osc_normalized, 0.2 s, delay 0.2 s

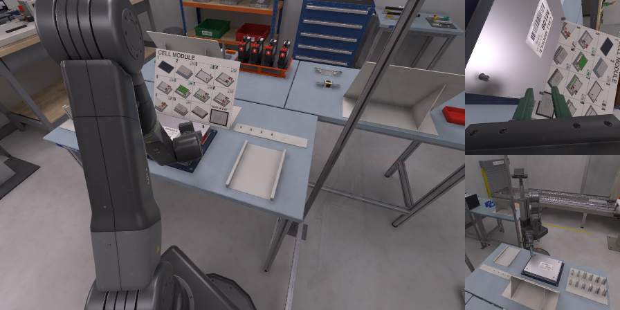R 413 -435 104, 68 -54 -50, 46 -22 86, 29. Base. Head -50 48. Camera -118 -62 667, 43 -51 -74, -77 -64 0

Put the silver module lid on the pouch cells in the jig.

[-0.121, -0.012, 0.005, -0.133, -0.219, -0.004, 0.34, 0.000, 0.000, 0.000, 0.000, 0.000]
